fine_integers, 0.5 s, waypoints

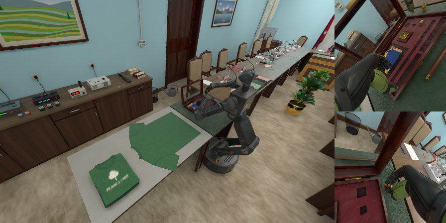R 567 -231 75, 0 0 -100, 77 -64 0, 10, tips 15 33 124, 24 57 126, 6 58 125, -10 43 56, -22 41 51. L 395 135 104, 0 -1 -100, -91 42 0, 56, tips 15 -11 124, 21 -83 125, 4 -82 125, -12 -83 122, -28 -85 109. Base. Camera -379 1450 1147, 57 -54 -62, -66 -75 4
56663,-23127,7502,28412,13288,-9,977,1475,3274,12429,2438,5666,12553,599,5837,12463,-1038,4287,5588,-2184,4146,5101,39523,13517,10405,16965,-26406,71,5603,1543,-1131,12406,2079,-8255,12512,387,-8215,12534,-1222,-8277,12191,-2788,-8509,10926,0,0,0

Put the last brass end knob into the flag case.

53416,-17965,6685,28424,13299,-60,0,1677,4671,12024,2265,4961,12318,583,5278,12207,-1061,4321,5563,-2141,4143,5101,39523,13531,10407,16965,-26409,72,5570,1549,-1140,12408,2076,-8274,12512,392,-8262,12529,-1220,-8296,12193,-2767,-8539,10885,1,-3,0
